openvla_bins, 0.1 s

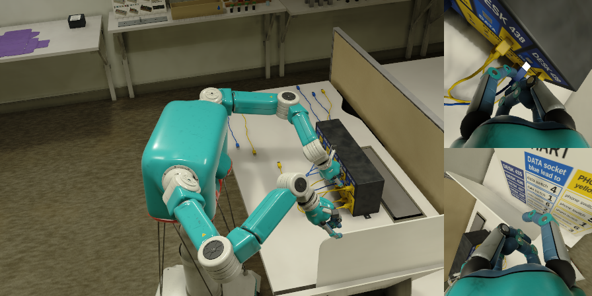R 342 240 1337, 68 65 34, -72 50 49, 0, tips 0 17 96, 19 0 123, 0 -16 69, -18 0 123. L 462 133 1791, 57 58 58, 79 -57 -22, 0, tips 0 -18 96, 12 0 121, 0 16 68, -12 0 121. Base. Camera 2014, -7 -81 -58

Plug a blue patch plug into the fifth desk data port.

128 128 128 128 128 128 0 128 128 128 128 128 128 128 128 128 128 128 128 130 128 128 129 127 130 0 128 128 128 128 128 128 128 128 128 128 128 128 128 128 128
